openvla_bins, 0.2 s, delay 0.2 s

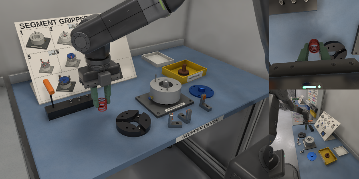R -103 37 687, -1 86 51, 84 -27 46, 29. Base. Camera 459, 1 -86 -51

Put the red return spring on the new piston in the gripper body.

157 107 133 128 128 128 3 128 128 128
